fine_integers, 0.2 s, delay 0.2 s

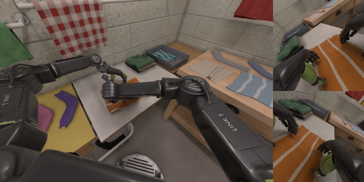R 438 135 34, 16 11 -98, 74 -67 4, 69, tips 15 5 125, 21 89 125, 4 90 126, -13 90 121, -27 88 110. L 545 238 35, -13 -13 -98, -65 76 -1, 70, tips 15 -4 124, 22 -89 125, 4 -89 125, -13 -89 122, -28 -91 108. Base. Head 12 48. Camera 100 20 494, 65 14 -74, 21 -98 0
43799,13501,3381,-28188,-12654,-2983,6943,1491,466,12459,2146,8866,12536,374,8952,12555,-1283,9010,12128,-2701,8776,10957,54541,23818,3530,10180,-27867,1170,6994,1489,-439,12431,2151,-8918,12508,375,-8947,12520,-1291,-8940,12180,-2765,-9130,10847,0,0,0,2102,8369

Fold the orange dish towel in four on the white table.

43790,13542,3079,-28184,-12652,-2994,6985,1492,455,12457,2141,8832,12535,379,8925,12557,-1279,8966,12128,-2787,9058,10866,54546,23814,3140,10189,-27868,1176,7014,1503,-468,12429,2146,-8894,12507,379,-8928,12521,-1286,-8888,12180,-2765,-9111,10859,11,15,-3,2096,8365
